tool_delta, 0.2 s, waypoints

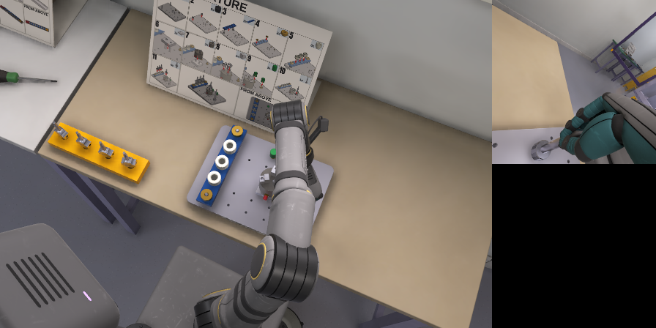R 141 1020 338, 1 100 1, 37 0 -93, 0, tips 14 32 104, 19 39 103, 4 48 108. Base. Camera 1126, 1 93 38, 100 -1 0

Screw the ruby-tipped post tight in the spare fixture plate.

R498501500500499506500t503519492i498493496m500484492 B500500500
